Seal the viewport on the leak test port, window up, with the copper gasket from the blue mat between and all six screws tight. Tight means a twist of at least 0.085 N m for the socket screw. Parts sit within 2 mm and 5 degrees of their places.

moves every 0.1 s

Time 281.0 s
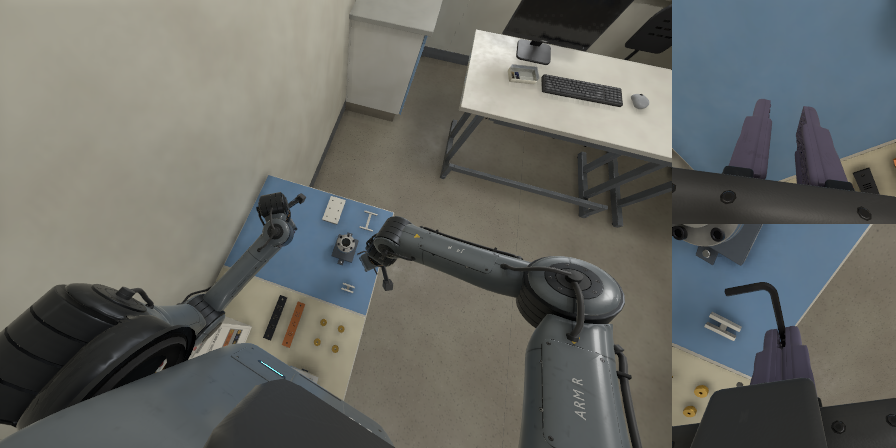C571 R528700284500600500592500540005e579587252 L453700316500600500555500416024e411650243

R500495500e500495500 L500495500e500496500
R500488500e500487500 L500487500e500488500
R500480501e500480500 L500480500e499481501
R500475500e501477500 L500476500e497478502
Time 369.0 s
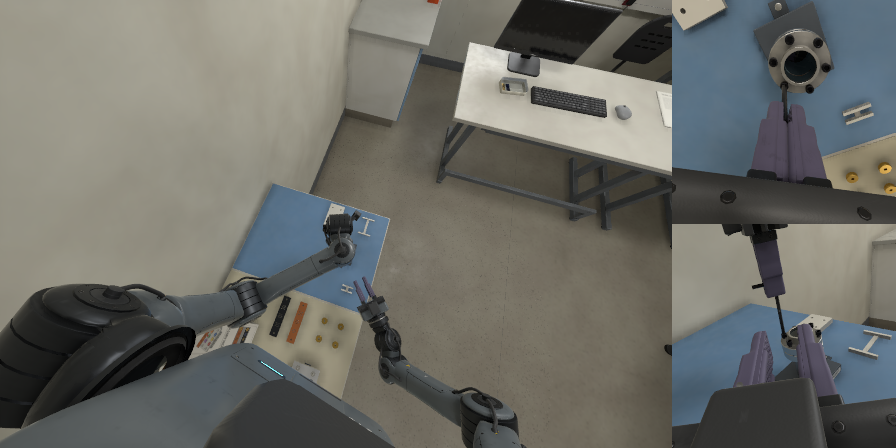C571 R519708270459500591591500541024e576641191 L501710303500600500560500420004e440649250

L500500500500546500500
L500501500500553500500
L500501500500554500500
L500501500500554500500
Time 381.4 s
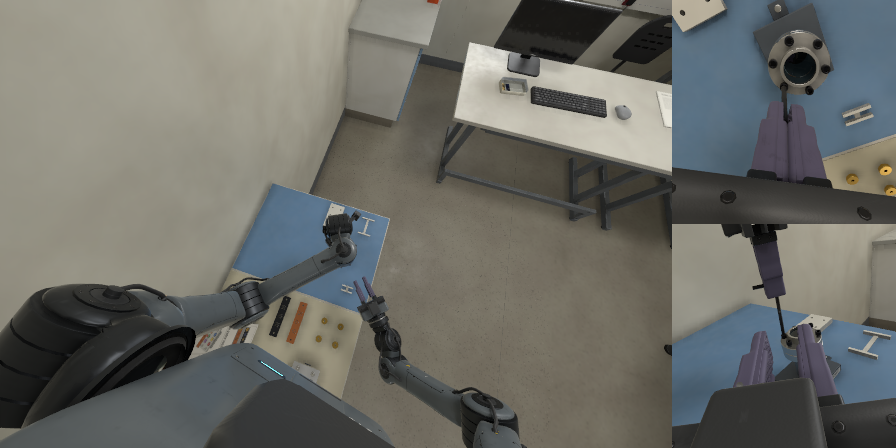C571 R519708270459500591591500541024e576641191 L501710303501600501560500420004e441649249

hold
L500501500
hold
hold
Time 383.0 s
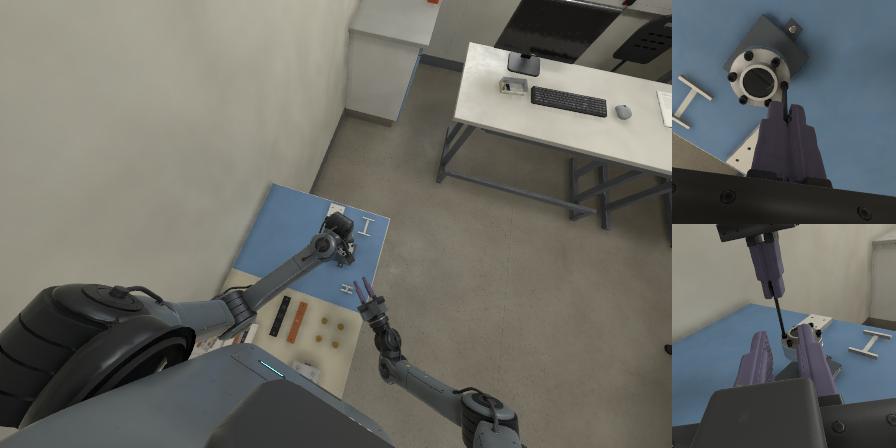C571 R519708270459500591591500541024e576641191 L501710303500600500401500489004e434650243

L499500500500554500500
L499500500500554500500
L500500500500554501500
L500500500500554501500
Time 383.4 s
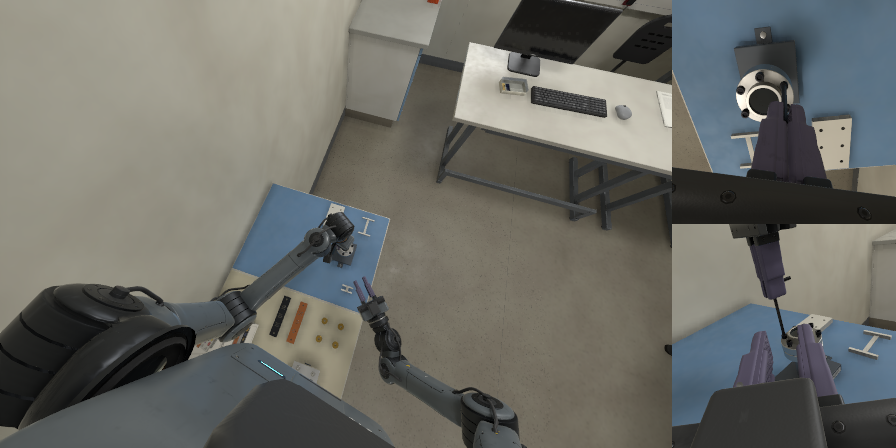C571 R519708270459500591591500541024e576641191 L501710303500600500425500566004e433650243

L499500500500553500500
L499500500500553500500
L500500500500554500500
L500500501500554501500
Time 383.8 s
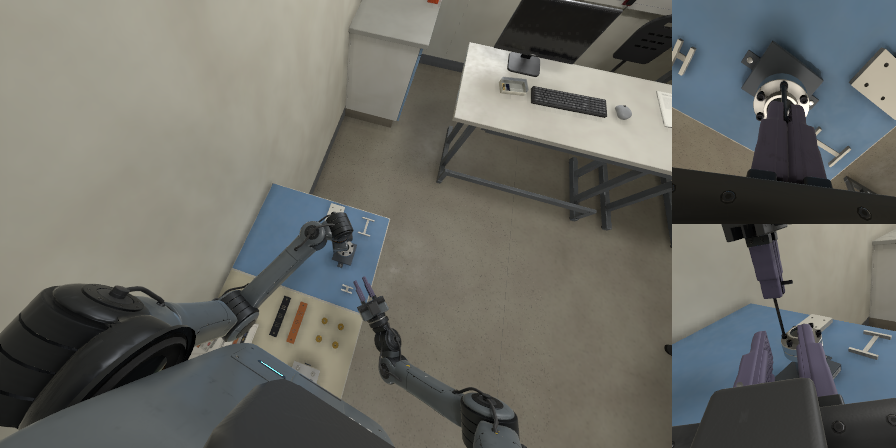C571 R519708270459500591591500541024e576641191 L501710303500600500498500600004e435650243

L500500501500554500500
L499500501500554500500
L500500500500553500500e509499510
L500500500500553501500
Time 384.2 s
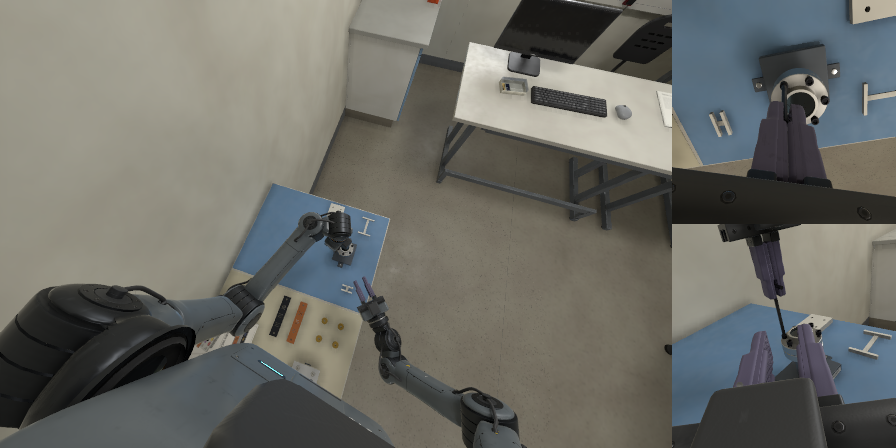C571 R519708270459500591591500541024e576641191 L501710303500600500572500569004e438650246

L500500501500554501500
L500500501500554500500
L499500501500554500500e502500505
L500500500501553500500e498500502
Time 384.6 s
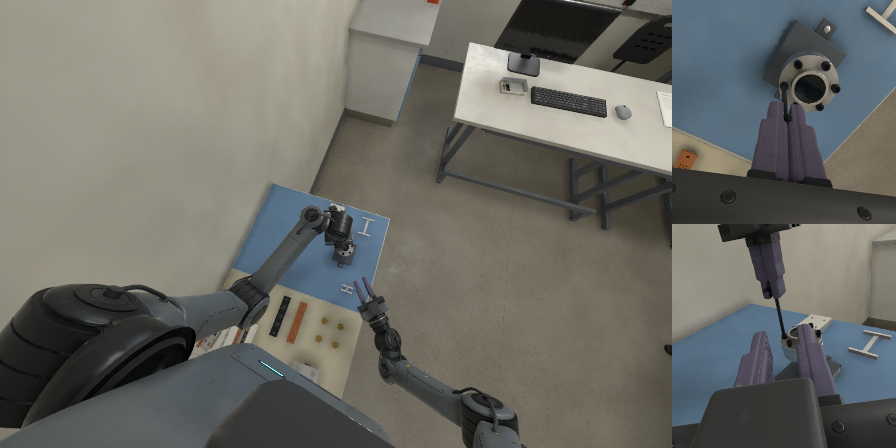C571 R519708270459500591591500541024e576641191 L501710303500600500600500494004e441649250

L500500500501553500500e498500502
L500500501500554500500e500500500
L500500500500549500500e500500497
L499497500
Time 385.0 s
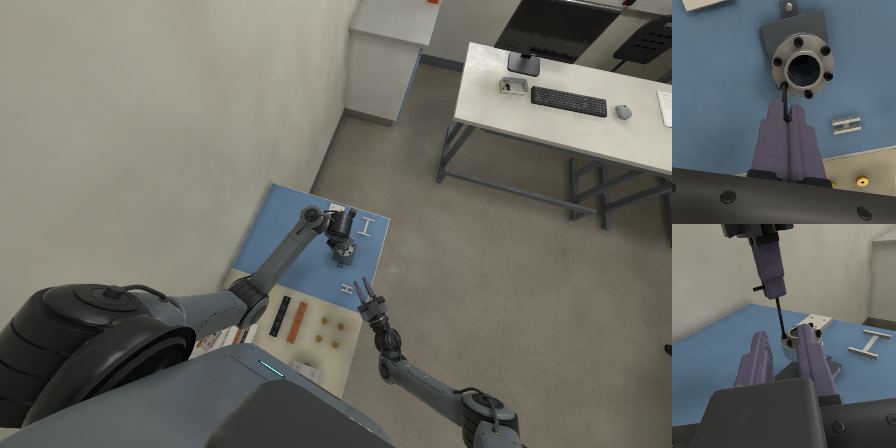C571 R519707270459500591591500541024e576641191 L501710303500600500573500432004e441649250

L499493500500497500500e502501489
L499494500500471501500e499501487
L501497499500454500500e493501490
L499498500500447500500
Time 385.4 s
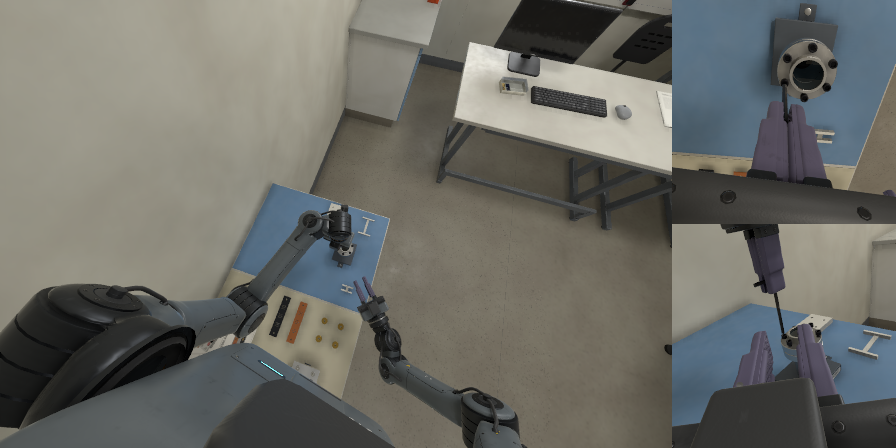C571 R519707270459500591591500541024e576641191 L501708303500600500595500470004e440650245

L499498501500446500500
L500499500500446500500
L500499499501446500500
L500499499501446500500
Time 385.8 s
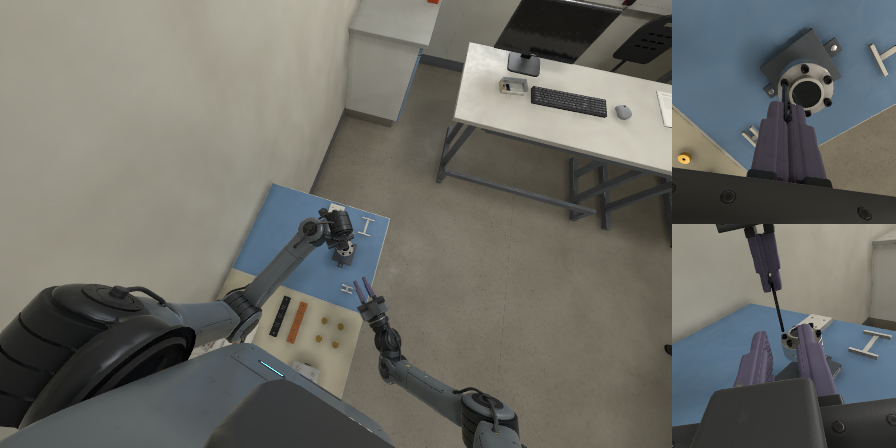C571 R519708270459500591591500541024e576641191 L501707303500600500591500541004e437650243

L499499500500446500500
L500498500500446500500
L502498499500449500500
L507496500500464500500
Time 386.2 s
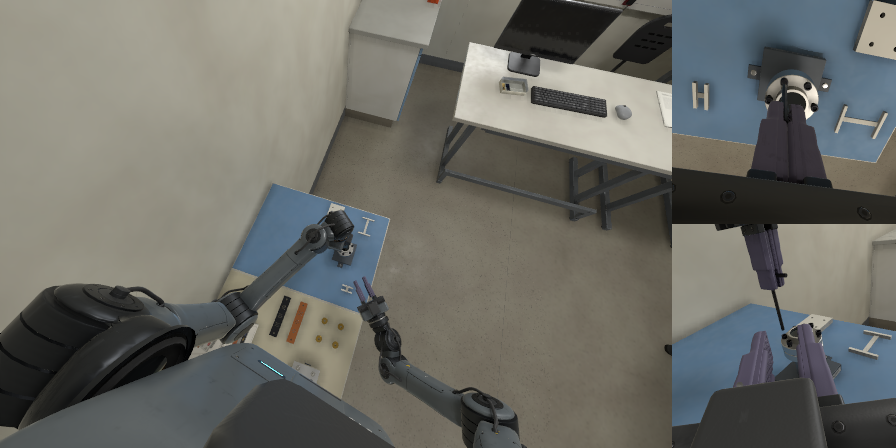C571 R519708270459500591591500541024e576641191 L501707303500600500532500595004e434650242

L513494501500479500500
L518492501500485500500
L520492500500486500500
L521492501500486500500
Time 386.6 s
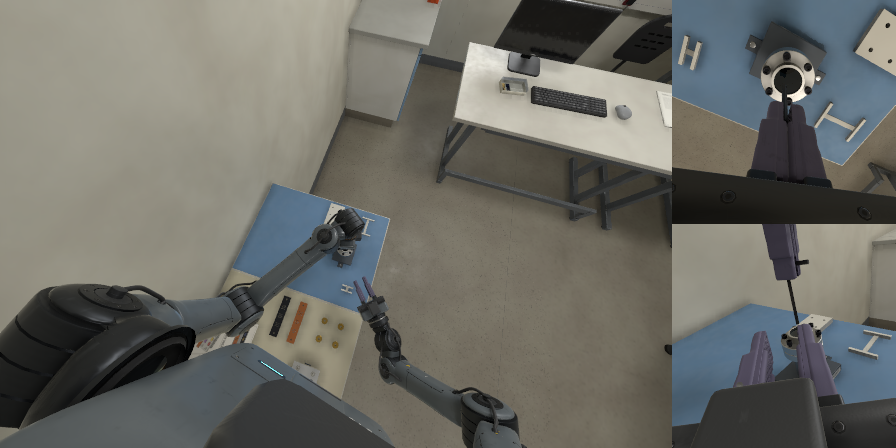C571 R519708270459500591591500541024e576641191 L509703303500600500501500600004e438650245

L521493501500486500500
L519495501500487500500
L516497500500485500500
L510498500500471500500
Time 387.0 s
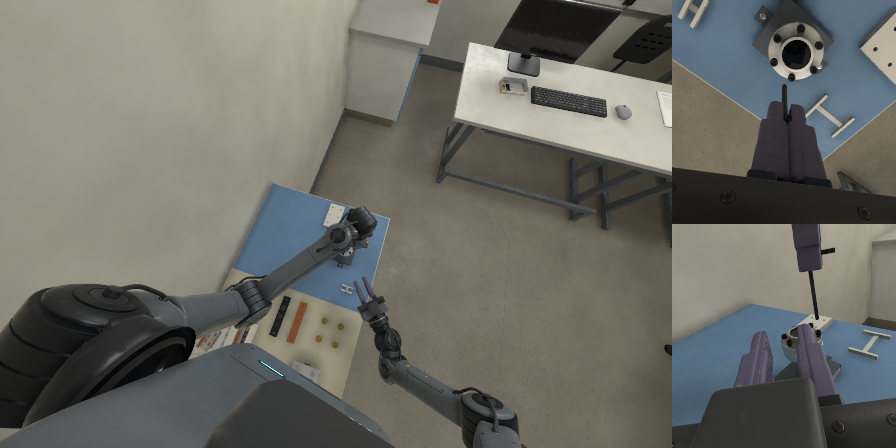C571 R519708270459500591591500541024e576641191 L517701303500600500476500597004e443649250

L504499500500456500500
L500500500500449500500
L499500499500447500500
L500500500500447500500
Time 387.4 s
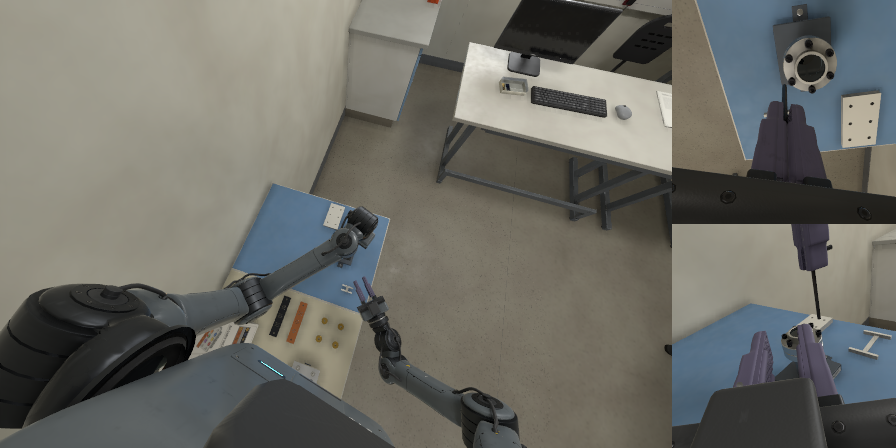C571 R519708270459500591591500541024e576641191 L517701303500600500420500561004e443649252

L501500500500447500500
L501500500500447500500
L501500500500448500500
L501500500500448500500
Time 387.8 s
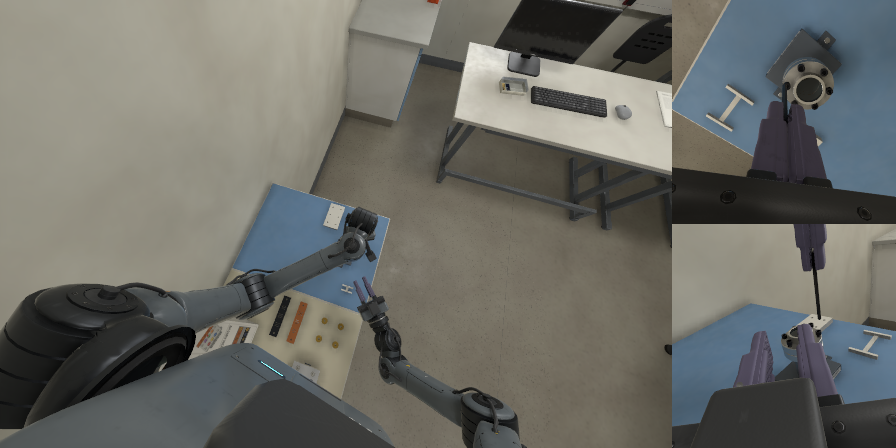C571 R519708270459500591591500541024e576641191 L517701303500600500403500474004e445648254

L501500500500447500500
L500500500500447500500
L500500501500448501500
L500500501500448501500
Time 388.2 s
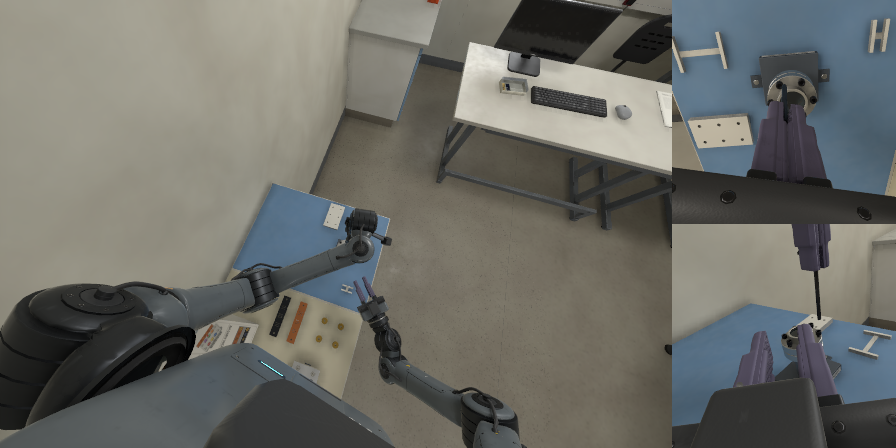C571 R519708270459500591591500541024e576641191 L517701304500600500452500412004e448647258

L501499501500447500500
L500500500500447500500e503499502
L500500500500448500500e499501499
L499501500500448500500e499501499
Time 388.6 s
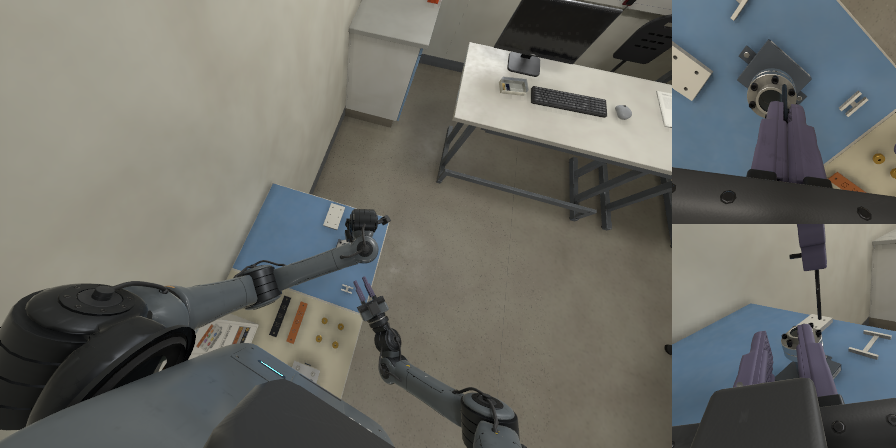C571 R519708270459500591591501541024e576641191 L517701304500600500530500405004e450646260

L500500501500451500500e499500500
L500499501500469500500
hold
hold
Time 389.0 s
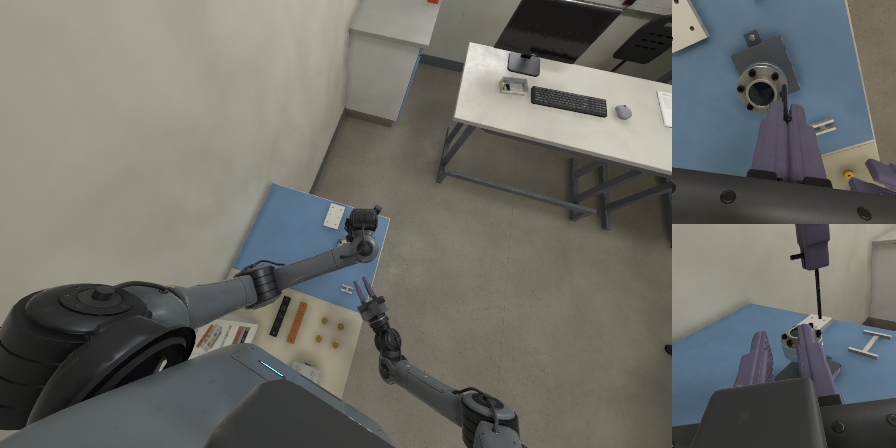C571 R519708270459500591591500541024e576641191 L517701304500600500563500422004e450646260

hold
L496508504
L493515508500501500500
L495515505
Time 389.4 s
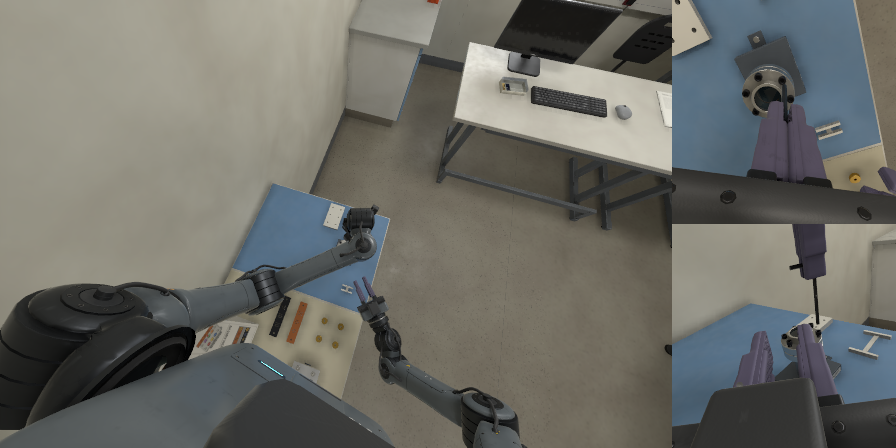C571 R519708270459500591591500541024e576641191 L516705306500600500562500422004e452646257

L499512502
L500510500
L500507499
L499504499
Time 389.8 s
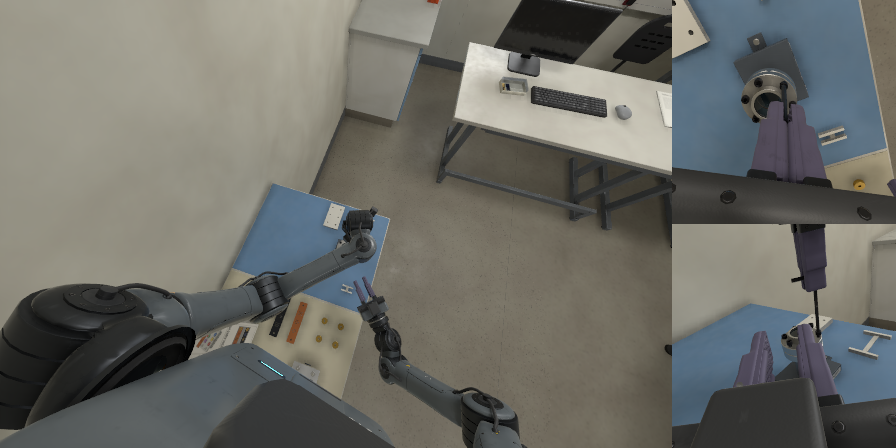C571 R519708270459500591591500541024e576641191 L515709306500600500562500422004e454646253

hold
hold
L500501500500523501500
L500501500500546501500
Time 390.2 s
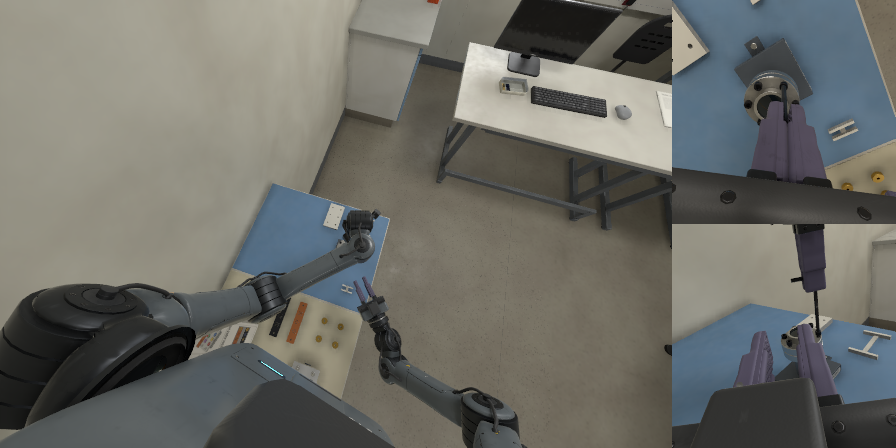C571 R519708270459500591591500541024e576641191 L516709306500600500542500409004e453646253

L500501500500553500500
L499501500500554500500
L500501499500555500500
L499501499500554500500
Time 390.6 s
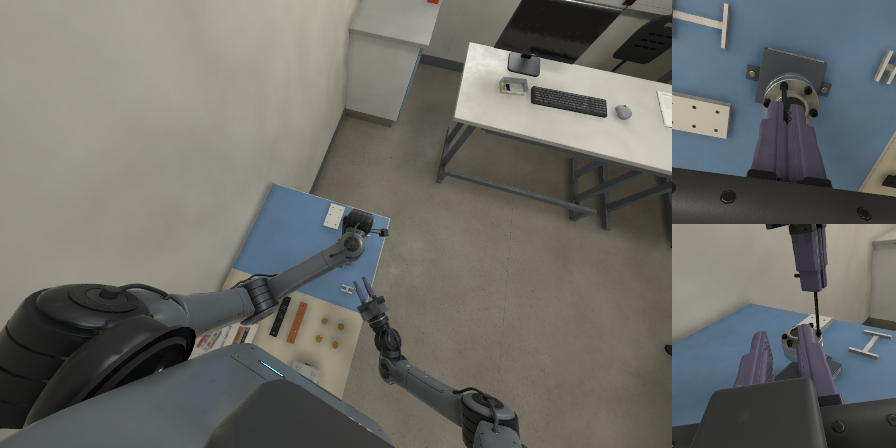C571 R519708270459500591591500541024e576641191 L516709306500600500463500407004e448648251

L499501500500554500500
L499501500500555501500
L499501500500554501500
L499501500500554500500
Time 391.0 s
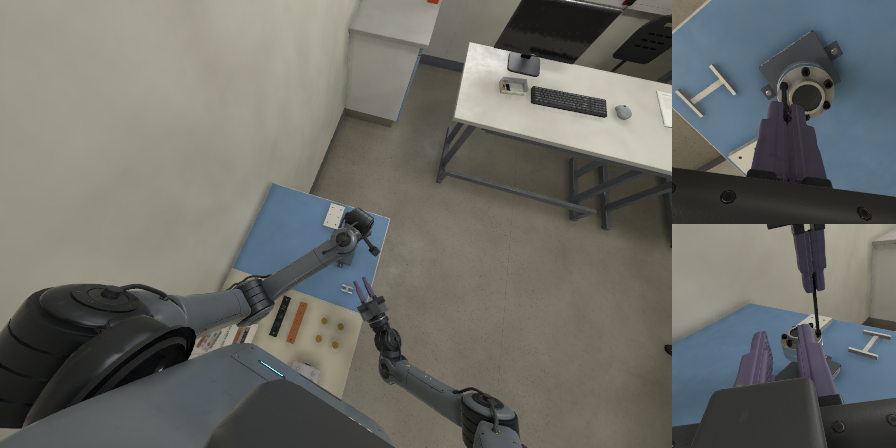C571 R519708270459500591591500541024e576641191 L516709306500600500411500454004e445648251

L499501500500555500500
L499501500501555500500
L499501500501554500500
L499501500500554500500
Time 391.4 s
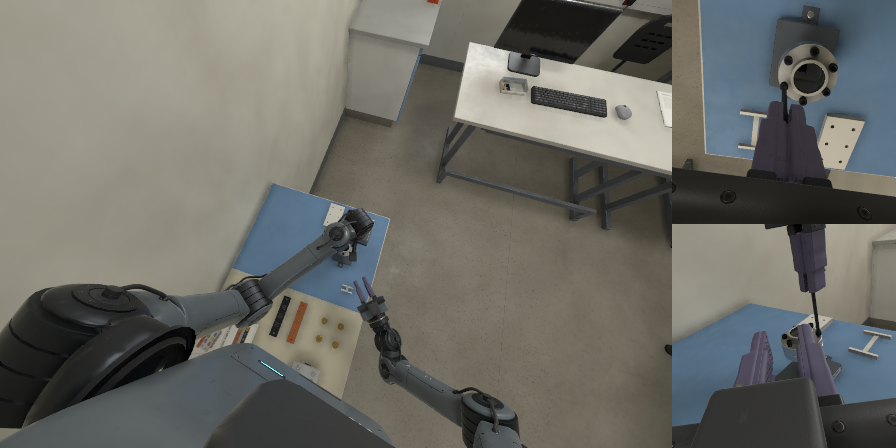C571 R519708270459500591591500541024e576641191 L515709305500600500410500544004e443649250

L499501501500554501500
L499501501500554501500
L499501501500554500500
L499501500500554500500
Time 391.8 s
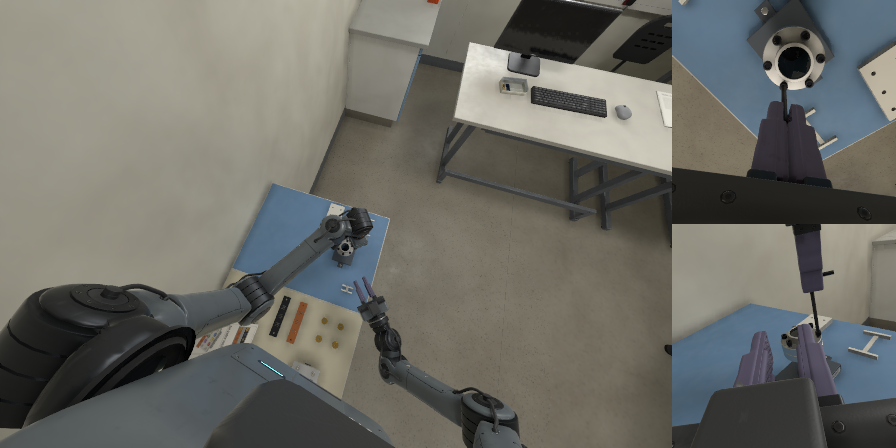C571 R519708270459500591591500541024e576641191 L515709306500600500470500595004e444648252

L500501500500555500500
L500501501500555500500e506496513
L500501501500554500500
L500501501500554500500
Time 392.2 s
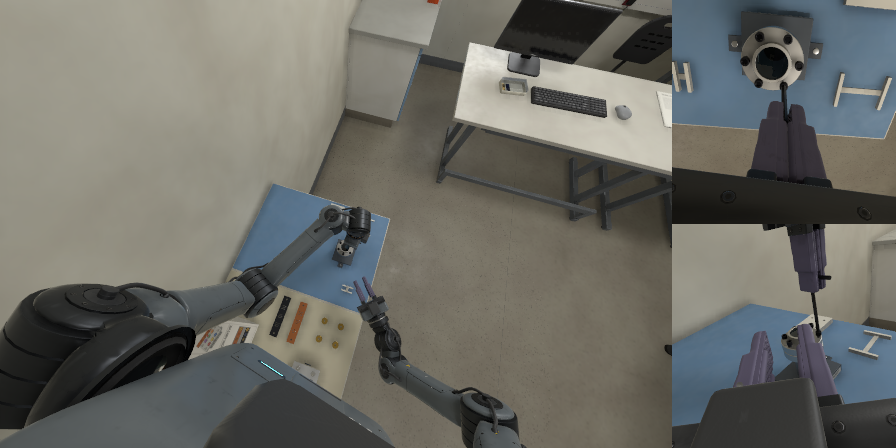C571 R519708270459500591591500541024e576641191 L515709306500600500550500586004e447647256

L500501501500554500500
L500501500500554500500
L500501500501554500500e502496513
L500500500501549501500e501499504
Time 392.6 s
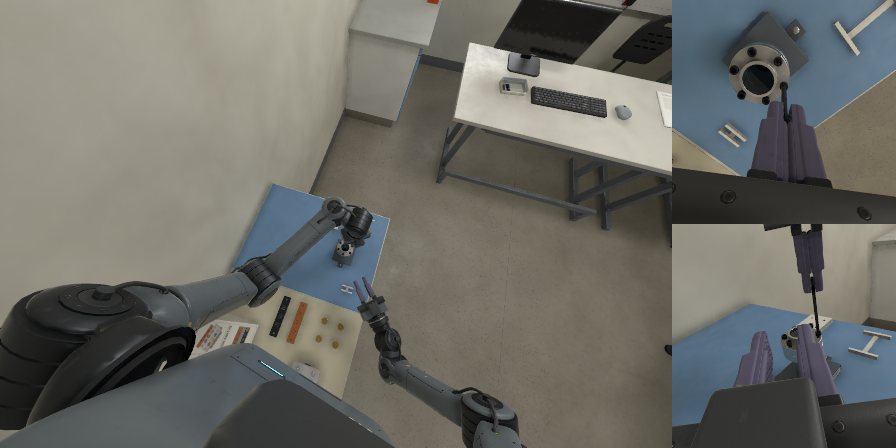C571 R519708271459500591591500541024e576641191 L515709306500600500595500532004e448645262

L500497501
L499493501500497500500
L499494501500472500500
L500498499500455500500
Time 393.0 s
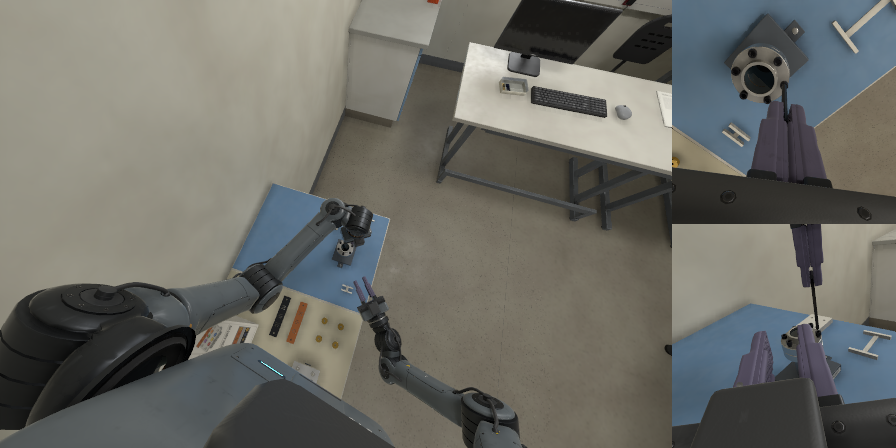C571 R519708270459500591591500541024e576641191 L515707306500600500593500537004e450646259

L500500499500449500500
L500500500501448500500
L499500500501448500500
L499500499500447500500
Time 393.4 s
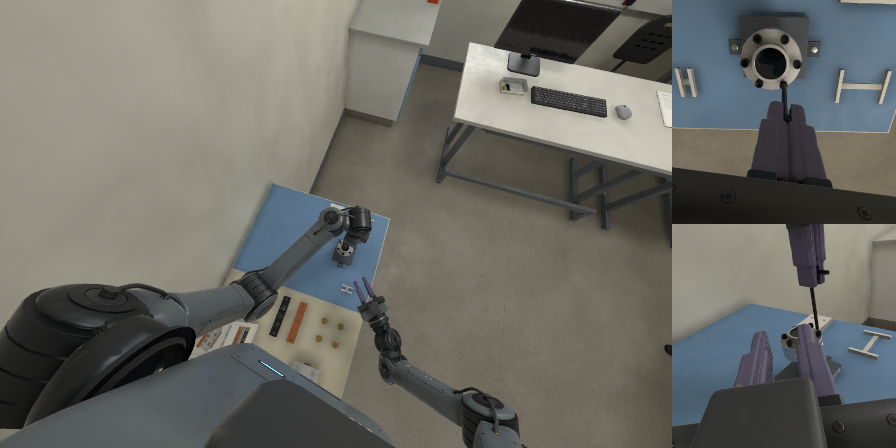C571 R519708270459500591591500541024e576641191 L515707306500600500537500593004e447648254

L500500499500447500500
L500500500501448500500
L500500499501448500500
L501500499500448500500
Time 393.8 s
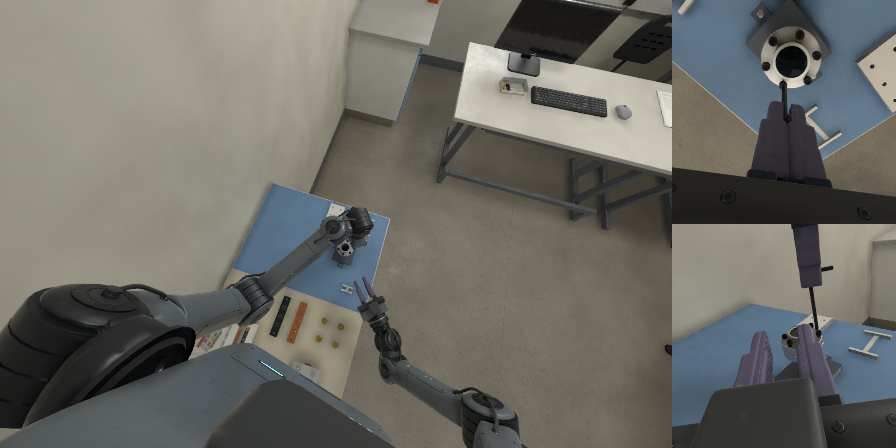C571 R519708270459500591591500541024e576641191 L515707306500600500468500595004e444649251

L501500499500448500500
L501500499500448500500
L500500500500448500500
L500500500501448500500
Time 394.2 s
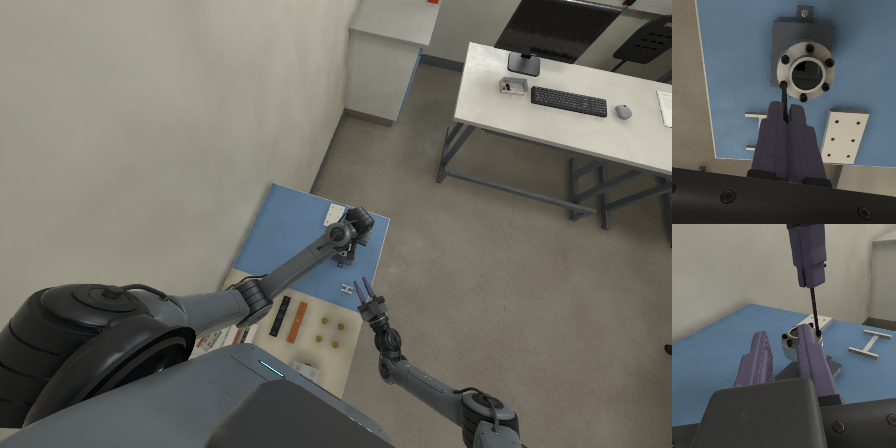C571 R519708270459500591591500541024e576641191 L515707305500600500406500533004e444649250

L501500500501448500500
L501500500500447500500
L501500500500448500500
L501500500500448500500
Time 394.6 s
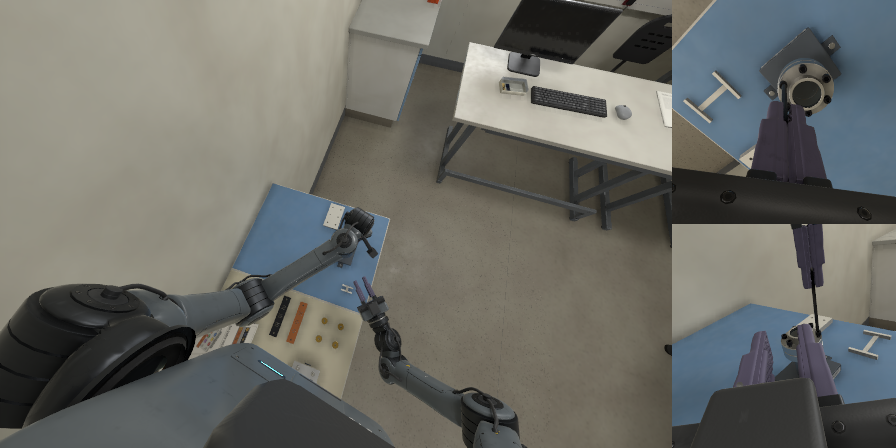C571 R519708270459500591591500541024e576641191 L515708305500600500411500455004e445648251

L500500501500448500500
L501499501500448500500
L501500501500448501500
L501500501500447501500
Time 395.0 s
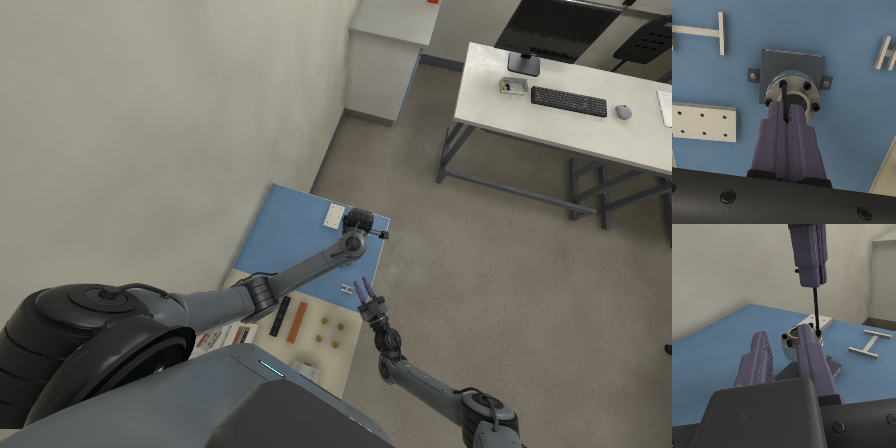C571 R519708270459500591591500541024e576641191 L516708306500600500470500404004e448648252

L500499501500448500500
L499500500500448500500
L500500501500448501500
L501500501500452501500e509497503
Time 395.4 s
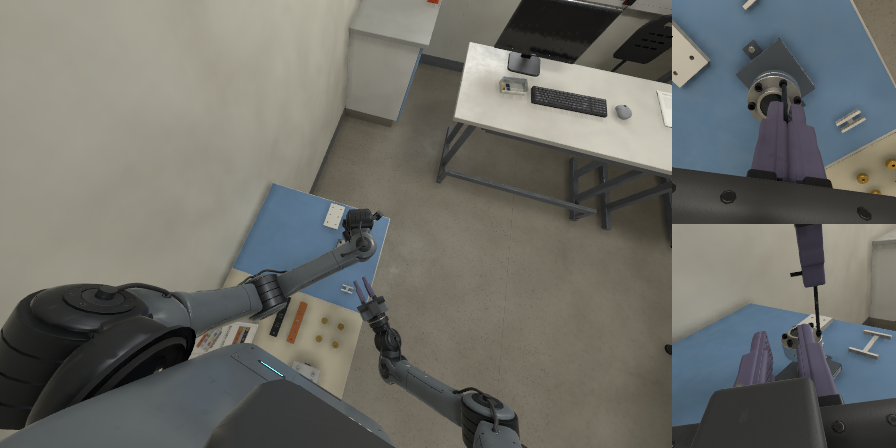C571 R519708270459500591591500541024e576641191 L516707306500600500539500408004e454646254

L500502501500470501500
L498504500
L500504500501499500500
L500504500
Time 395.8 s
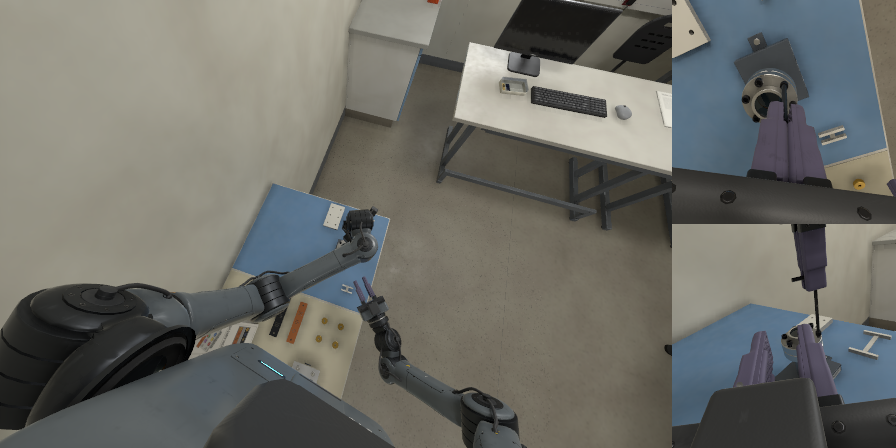C571 R519708270459500591591500541024e576641191 L515709306500600500562501422004e455646253

L500503500500500500500
L500501500
hold
hold
L500501500500523499500
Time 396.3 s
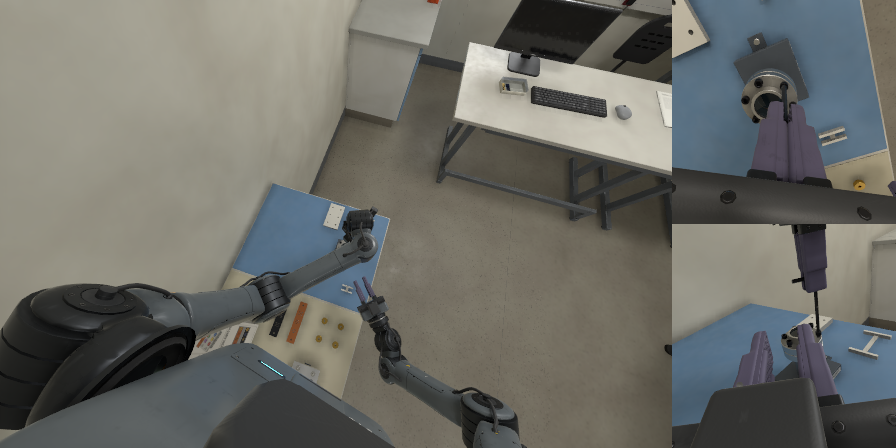C571 R519708270459500591591500541024e576641191 L515709306500600500562500422004e455646253

L500501500500546500500
L500501499500553500500
L500501499500554500500
L500501499500555500500
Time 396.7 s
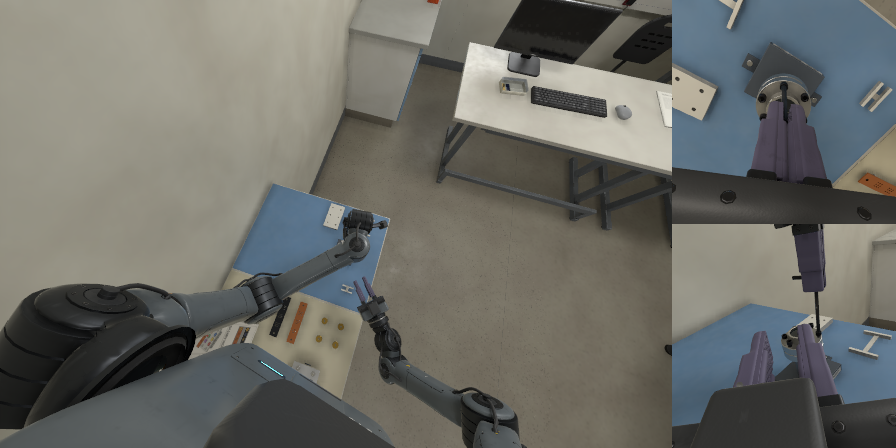C571 R519708270459500591591500541024e576641191 L516709306500600500503500400004e450647252

L499501499500554500500
L499501500500554500500
L499501500500554500500
L499501499500554500500
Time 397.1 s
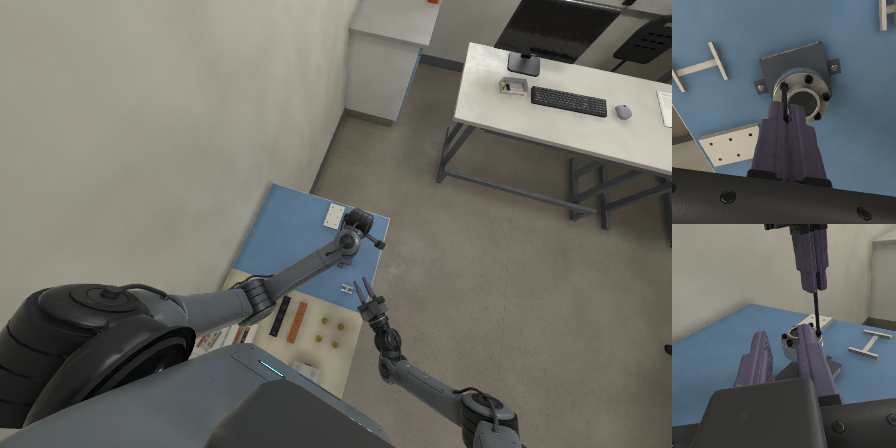C571 R519708270459500591591500541024e576641191 L516709306500600500422500437004e446648251

L499501499500555500500
L499501500500554500500
L499501500501554500500
L499501500501554500500
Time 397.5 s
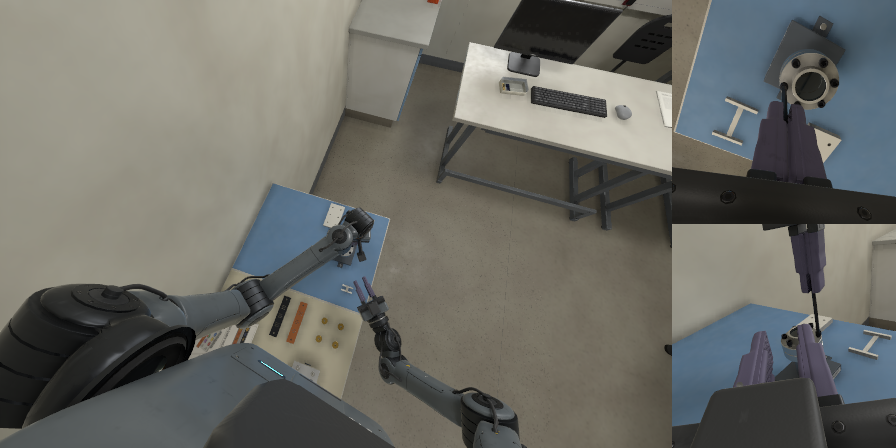C571 R519708270459500591591500541024e576641191 L515709305500600500401500515004e444649250

L499500500500553500500
L499501501500553500500
L499501501500554500500
L499501501500554500500
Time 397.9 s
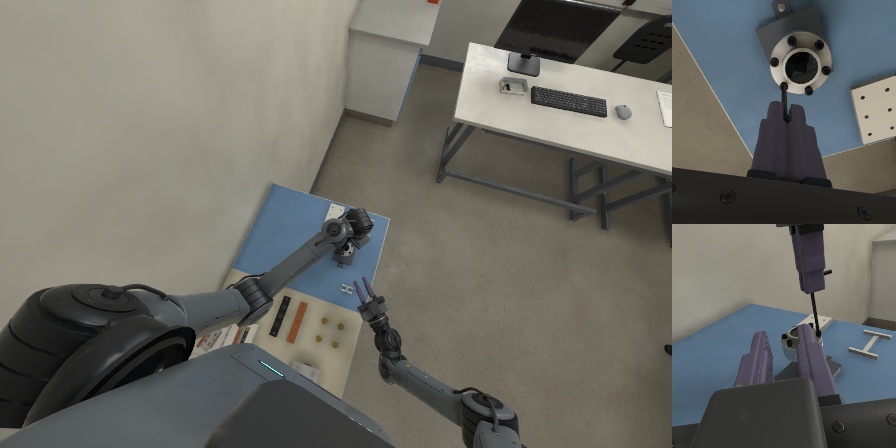C571 R519708270459500591591500541024e576641191 L515709305500600500436500577004e444649251

L500501500500553500500
L500501500501553500500
L500501501500553500500e506497513
L500501501500553500500
